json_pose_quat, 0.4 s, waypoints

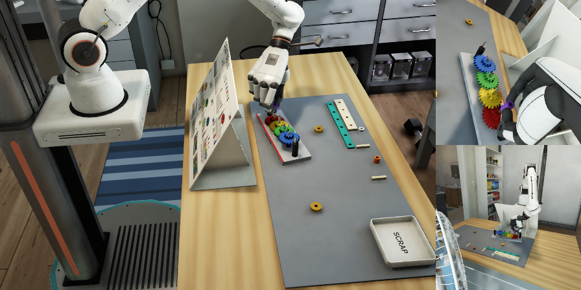R 582 74 71, -5 -7 -100, -51 -85 9, 1, tips 25 50 155, 26 82 157, 9 63 96, -15 59 85, -31 58 77. Base. Camera 427 -1044 842, -2 78 -63, 100 -3 -7
{"arm": {"position": [0.582, 0.074, 0.071], "rotation": [0.041, 0.963, -0.267, -0.012], "gripper": 0.001, "thumb": [0.025, 0.050, 0.155], "index": [0.026, 0.082, 0.157], "middle": [0.009, 0.063, 0.096], "ring": [-0.015, 0.059, 0.085], "little": [-0.031, 0.058, 0.077]}, "base": [0.000, 0.000, 0.000]}

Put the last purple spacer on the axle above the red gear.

{"arm": {"position": [0.582, 0.074, 0.063], "rotation": [0.039, 0.963, -0.267, -0.011], "gripper": 0.000, "thumb": [0.024, 0.053, 0.153], "index": [0.025, 0.079, 0.155], "little": [-0.030, 0.058, 0.077]}}
